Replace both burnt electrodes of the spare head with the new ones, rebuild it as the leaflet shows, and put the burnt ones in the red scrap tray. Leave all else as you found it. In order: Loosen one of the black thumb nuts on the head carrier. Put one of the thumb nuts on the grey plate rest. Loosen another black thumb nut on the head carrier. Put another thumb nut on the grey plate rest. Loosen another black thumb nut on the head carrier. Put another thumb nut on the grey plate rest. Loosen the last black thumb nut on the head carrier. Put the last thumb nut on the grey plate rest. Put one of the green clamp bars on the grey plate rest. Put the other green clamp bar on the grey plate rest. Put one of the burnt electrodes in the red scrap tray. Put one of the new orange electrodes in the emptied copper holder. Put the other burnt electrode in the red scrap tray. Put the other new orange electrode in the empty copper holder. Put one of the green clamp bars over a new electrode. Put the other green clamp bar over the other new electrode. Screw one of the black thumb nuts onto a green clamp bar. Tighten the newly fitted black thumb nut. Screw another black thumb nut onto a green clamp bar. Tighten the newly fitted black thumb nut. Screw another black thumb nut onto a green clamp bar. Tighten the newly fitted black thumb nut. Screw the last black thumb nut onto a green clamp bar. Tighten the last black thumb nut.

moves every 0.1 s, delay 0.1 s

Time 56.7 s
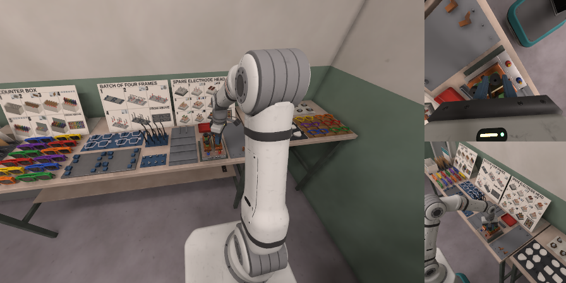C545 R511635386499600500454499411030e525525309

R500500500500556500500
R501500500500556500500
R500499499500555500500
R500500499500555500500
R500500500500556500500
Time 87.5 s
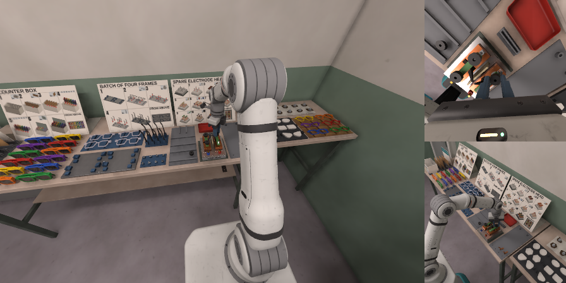C545 R509635400500600500547500588023e523531320

R500499499500444500500
R500499499500444500500
R500499499500445500500
R500499499500445500500
R500499499500444500500
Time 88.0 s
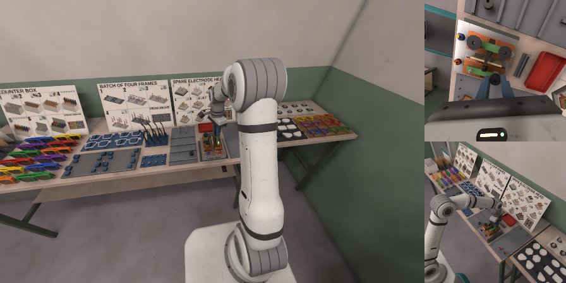C545 R510635400500600500441500580023e523531320

R500499499500444500500
R500499499500444500500
R500499499500444500500
R500499499500445500500
R500499499499445500500
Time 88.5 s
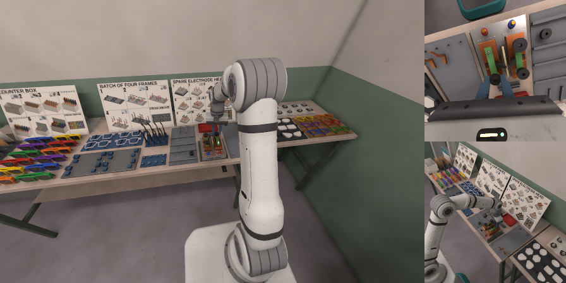C545 R509635401500600501400500490023e523531320

R500499499499444500500
R500499499500444500500
R500499499500445501500
R500499499500445501500
R500499499500444500500
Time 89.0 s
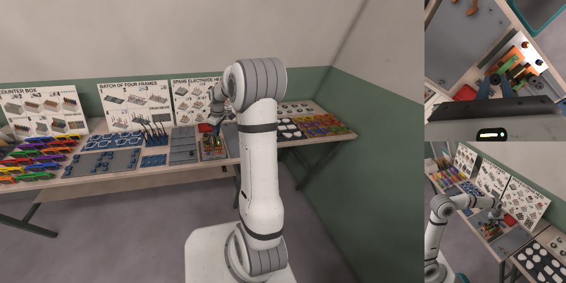C545 R509635401500600500448500415023e523531320

R500499499500444500500
R500499499500444500500
R500499499500445500500
R500499499500445500500
R500499499500444500500
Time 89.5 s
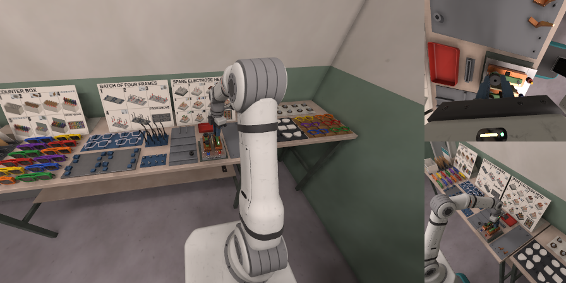C545 R508635400500600500555500416023e523531320

R500499499500444500500
R500499499500448500515
R500499499500467500507
hold
hold
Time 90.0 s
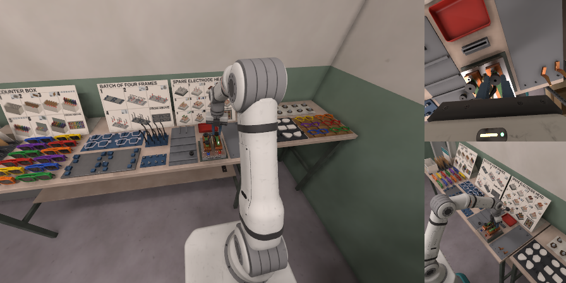C545 R509635400500600499600500491024e523531320

R500500500
hold
hold
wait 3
R500500500500522500500
R500500500500545500500
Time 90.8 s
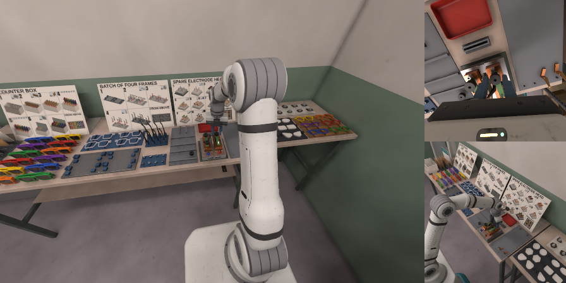C545 R509635400500600499600500492030e523531320

R500500500500555500500
R500500500500556500500
R500500500500556500500
R500499500500555500500
R500499500500555500500
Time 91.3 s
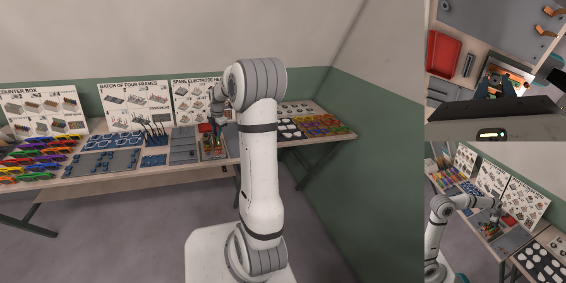C545 R508635400500600500561500420030e523531320

R500500500500556500500
R500500500499556500500
R500500500499555500500
R501500500500555500500
R501500500500556500500
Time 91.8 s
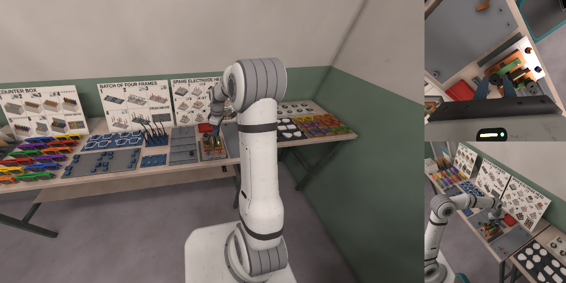C545 R509635401499600500463499407030e523531320

R500499500500556500500
R500500500500555499500
R500500500500555499500
R500500500500556500500
R500499500500556500500
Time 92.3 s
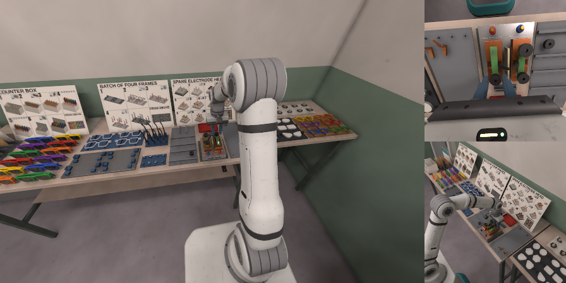C545 R509635401500600500401500483030e523531320

R500499499500555500500
R500500499500555500500
R500500500500556500500
R500500500500556500500
R500500500500555500500
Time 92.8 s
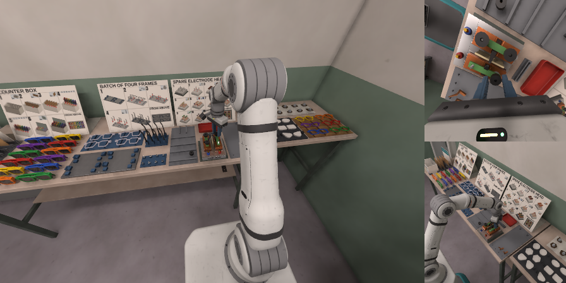C545 R510635400501600500443501582030e523531320

R500500500500555500500
R500500500500556500500
R500500500500556500500
R500499500500556500500
R500499500500555500500
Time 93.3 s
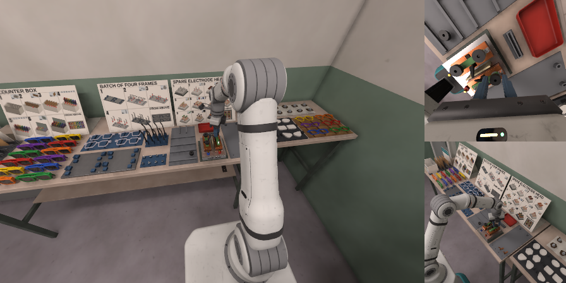C545 R509635400500600499541501591030e523531320

R500500499500551499490
R500500499500533499500
hold
R500500500500502500500
hold
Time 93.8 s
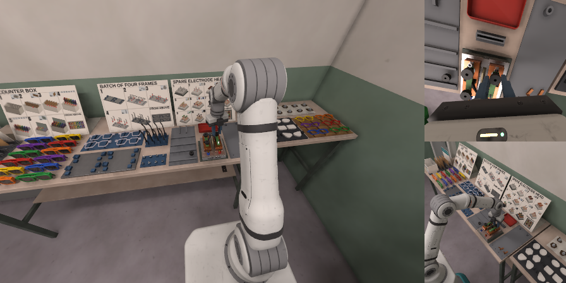C545 R509635400500600499590500543026e523531320

hold
R500500500500496500495
R500500500500477500500
R499500500500456501500
R499500500500446501500
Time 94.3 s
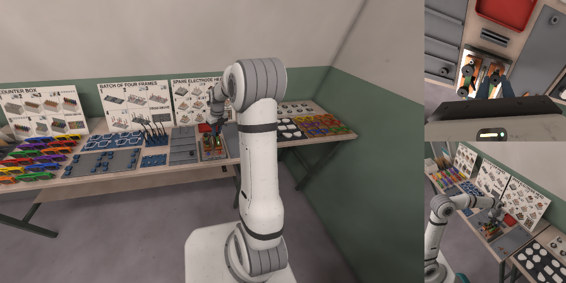C545 R509635400501600499578500562025e523531320

R499500500500445501500
R499500500500445501500
R499500500500445501500
R499500499500444500500
R499500499500444500500
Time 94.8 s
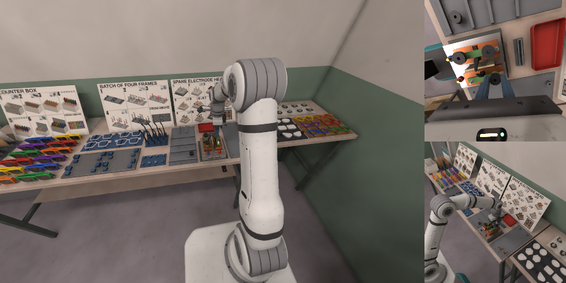C545 R510635400500600500488500599025e523531320

R499500499500444501500
R499500499499445501500
R500500499500445500500
R500500499500444500500
R500500499500444500500
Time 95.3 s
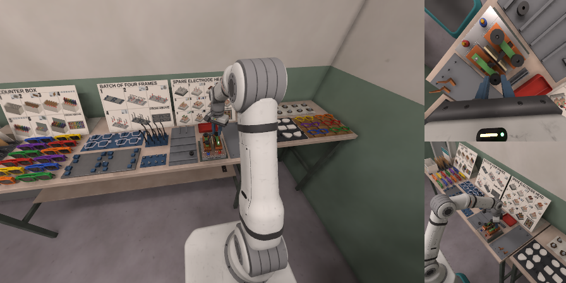C545 R510635401500600501409500541025e524531320

R500500499499445500500
R500500499499445500500
R500500498500444500500
R500500499500444500500
R501500499500444500500
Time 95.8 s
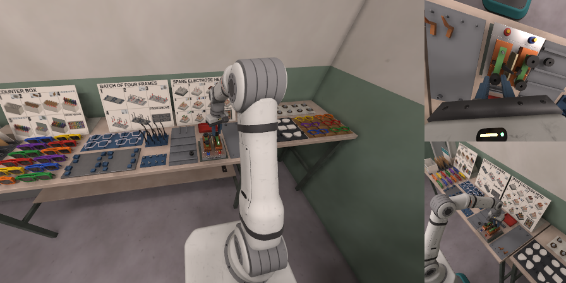C545 R509635401499600501418500443025e523531320

R501500499500444500500
R501500499500445500500
R501500499500445500500
R501500499500444500500
R501500499500444500500
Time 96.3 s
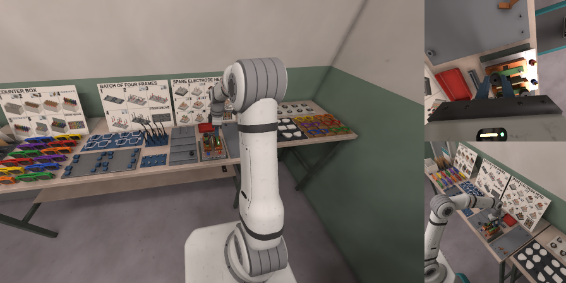C545 R508635401499600500507500400025e524531320

R501500499500445500500
R501500500500445500500
R501500500500444500500
R501500500500444500500
R500500500500448500515
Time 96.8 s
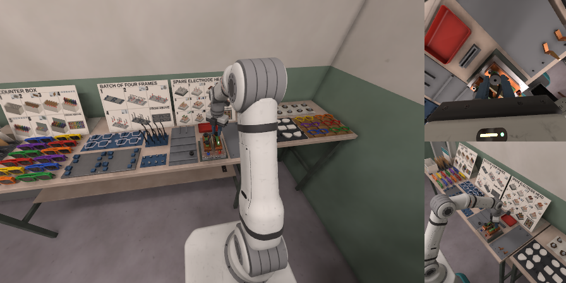C545 R508635400500600499589500454025e524531320

R500500500500467500506
hold
hold
hold
hold
R500500500500522500500
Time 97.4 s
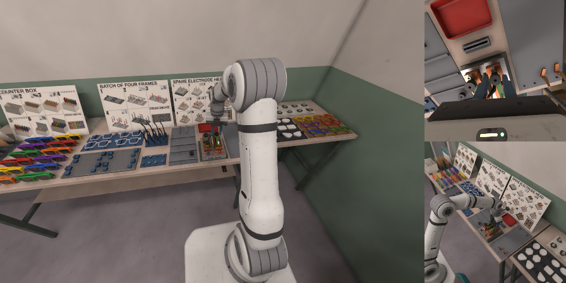C545 R509635400500600499600500492031e523531320

R500500500500545500500
R500500500500555500500
R500499500500556500500
R500499500500556500500
R500500500500556499500
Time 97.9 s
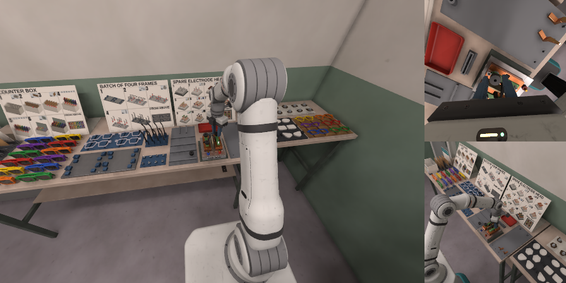C545 R508635400499600499569500427031e523531320

R501500500500555499500
R500500500500555500500
R500500500500556500500
R500500500500556500500
R500500500500555500500
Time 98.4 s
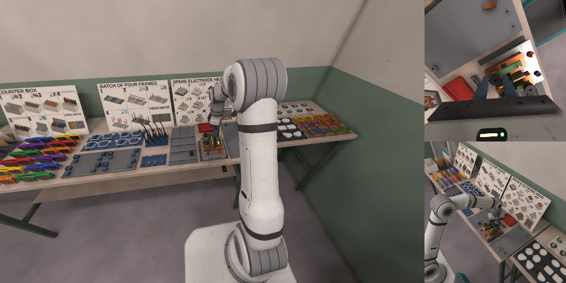C545 R509635401499600500463500407031e523531320

R500499499500555500500
R500499499499556500500
R500500500499556500500
R500500500500555500500
R500500500500555500500
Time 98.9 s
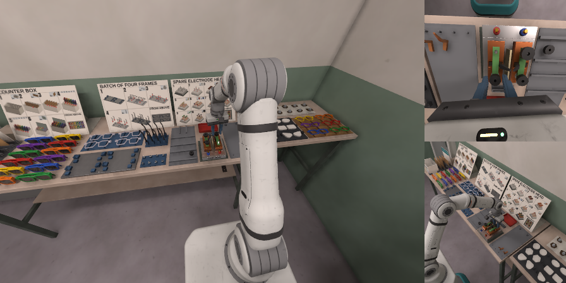C545 R509635401500600500401500484031e523531320

R500500500500556500500
R500500500500556500500
R500500500500555500500
R500499500500555500500
R500500500500556500500
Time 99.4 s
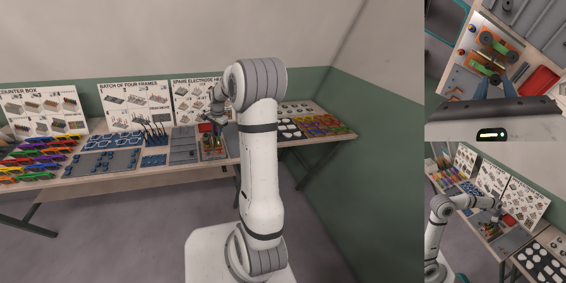C545 R510635401500600500435500576031e523531320

R500500500500556500500
R500500499500555500500
R500500500500555500500
R500500500499556500500
R500499500499556500500
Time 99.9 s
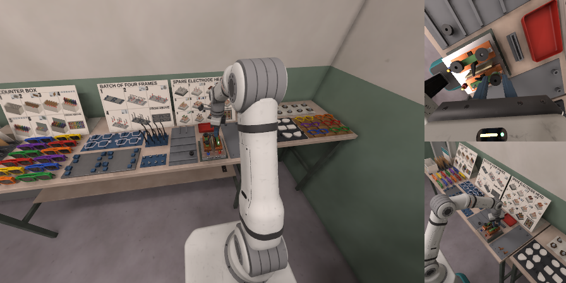C545 R509635400500600500521500598031e523531320

R501500500500556499500
R500500500500552499489
R500500500500532500500
R500500500500512500500
hold
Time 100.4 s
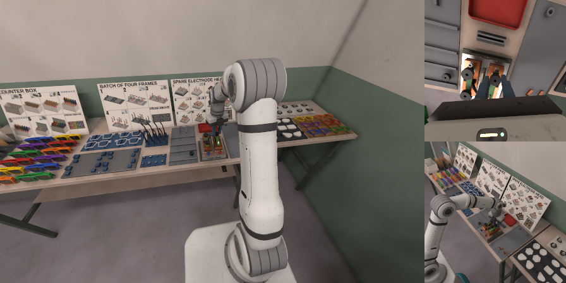C545 R509635400500600499590501543025e523531320

R500500499500496500500
R500499499500477500500
R500499499500456500500
R500499499500446500500
R500500499500444500500
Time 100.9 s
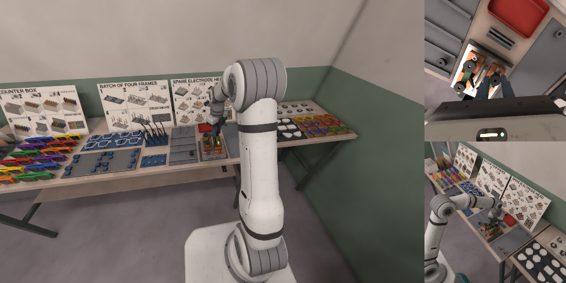C545 R509635400500600499565500576025e523531320

R500500499500444501500
R500500499500444501500
R500500499500445500500
R500500499500445500500
R500500499500444500500
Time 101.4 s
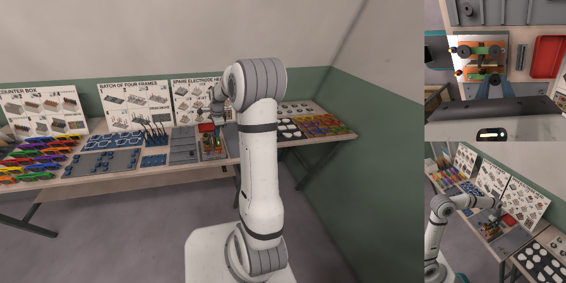C545 R510635400500600500478500598025e523531320

R500499500500444500500
R500499500500444500500
R500499500500444501500
R500499500500445501500
R500499500500445500500
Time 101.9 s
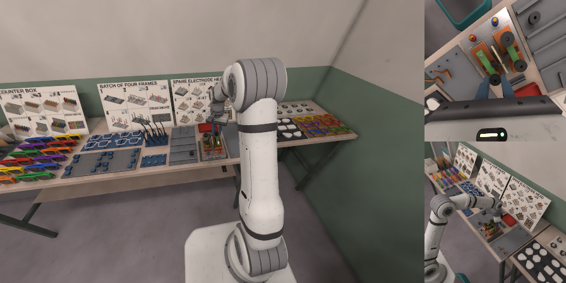C545 R509635401500600500402500521025e523531320

R500499500500444500500
R500499499500444500500
R500499499500444500500
R500499499500445501500
R500499499500445501500
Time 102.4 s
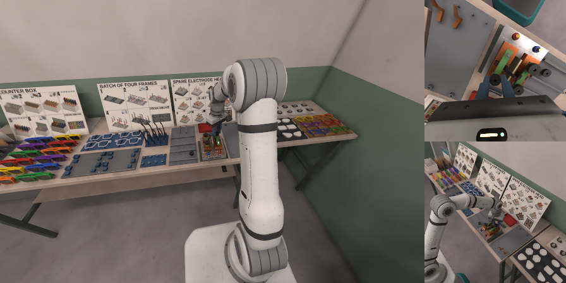C545 R509635401500600500432500427025e523531320

R500499499500444500500
R500499499500444500500
R500499499500444500500
R500499499500445500500
R500499499500445500500
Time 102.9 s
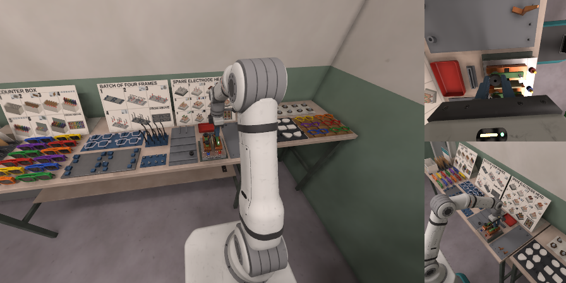C545 R508635401500600500527500404025e523531320

R500499499500444500500
R500499499500444500500
R500500499500444501500
R500500500500448501515
R500500500500467500505
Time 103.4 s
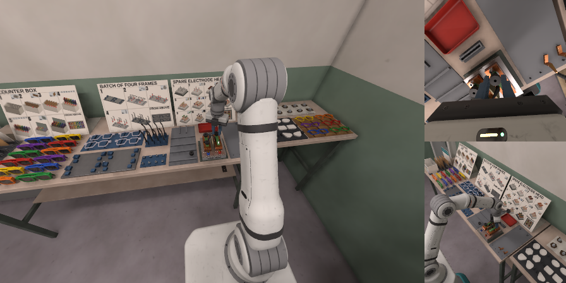C545 R509635400500600499596500473025e523531320

hold
hold
hold
hold
R500499499500523500500
R500499499500546500500
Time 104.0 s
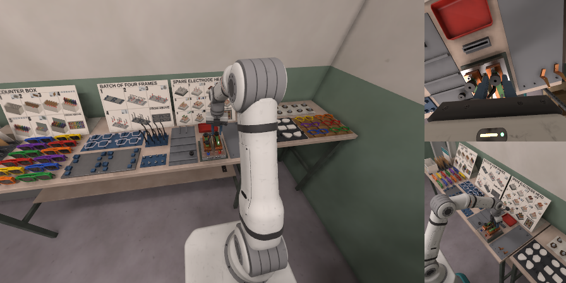C545 R509635400500600499599500488030e523531320

R500500500500555500500
R500500500500555500500
R500500500500555500500
R500499500500555500500
R500500500500556500500
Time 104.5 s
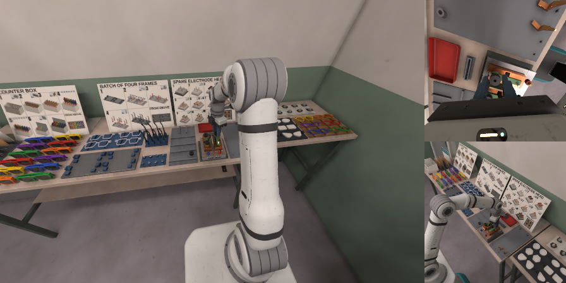C545 R508635401499600500543500410030e523531320

R500500500500556500500
R500500500499556500500
R500500500499555500500
R500500500500555500500
R500500499500556499500
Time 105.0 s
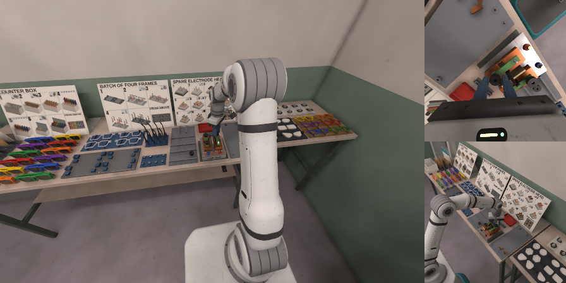C545 R509635401499600500445499416030e523531320

R500499499500556500500
R500500500500555500500
R501500500500555500500
R500500500500556500500
R500500500500556500500
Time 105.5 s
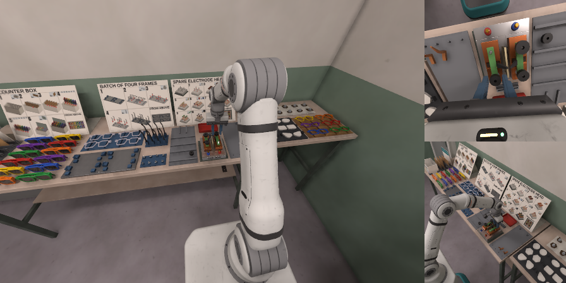C545 R509635401500600500400500504030e523531320

R500499500500555500500
R500499500500555500500
R500500500500556500500
R500500499500556500500
R500500500500555500500
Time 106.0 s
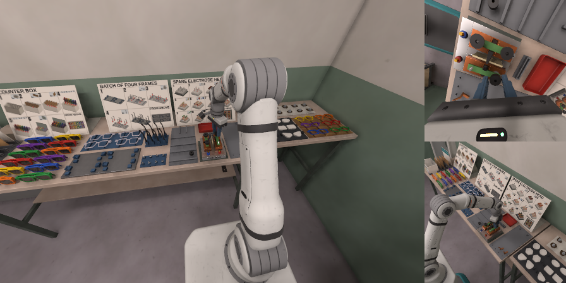C545 R510635400500600500452500588030e523531320

R500500500500555500500
R500500500500556500500
R500500500500556500500
R500499500500555500500
R500499500500555500500
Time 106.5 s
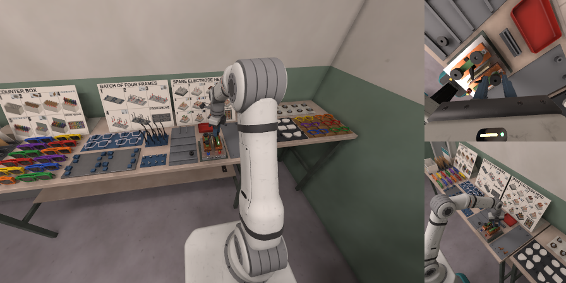C545 R509635400500600500541500591030e523531320

R500500500500552500490
R500500500500533500500
R500500500500512500500
hold
R500500500500496500500
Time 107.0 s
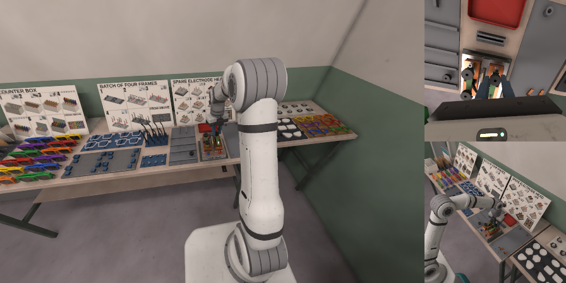C545 R509635400500600499590501543025e523531320

R500500500500477500495
R500500500500457500500
R500500500500447500500
R500500500500445500500
R500499500500444500500
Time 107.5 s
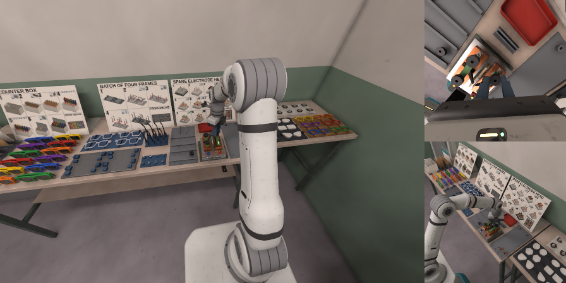C545 R509635400500600499548500588025e523531320

R500499500500444500500
R500500499500444500500
R500500499500444501500
R500500499500444501500
R500500499500445500500
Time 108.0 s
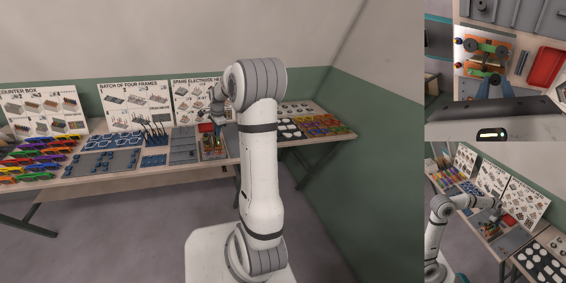C545 R510635400500600500449500586025e523531320

R500500499500445500500
R500499499500444500500
R500500499500444500500
R500500499500445500500
R500500499500445500500
